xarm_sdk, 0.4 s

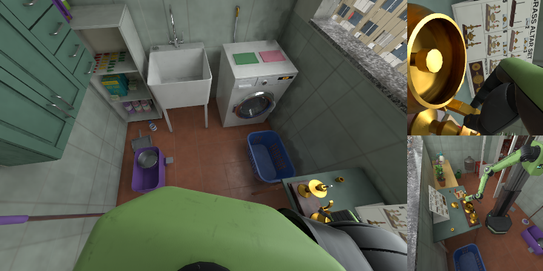R 83 -656 208, -71 -23 -67, 38 -92 -8, 3, tips 16 34 124, 16 59 125, 6 45 63, -10 43 56. Base. Camera 114 11 963, 47 9 -88, 18 -98 0
arm.set_servo_cartesian([83.3, -656.2, 208.3, -173.5, 47.7, 26.9])
arm.set_gripper_position(24)
arm.move_thumb(16.4, 34.4, 123.9)
arm.move_index(15.7, 59.0, 125.1)
arm.move_middle(6.5, 45.1, 62.9)
arm.move_ring(-10.0, 43.1, 55.8)
base.move(0.0, 0.0, 0.0)

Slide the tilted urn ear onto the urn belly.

arm.set_servo_cartesian([84.6, -656.8, 207.0, -173.7, 47.3, 27.3])
arm.set_gripper_position(0)
arm.move_thumb(19.8, 62.4, 111.7)
arm.move_index(21.7, 30.3, 111.1)
arm.move_middle(6.4, 45.3, 63.0)
arm.move_ring(-10.0, 43.2, 55.8)
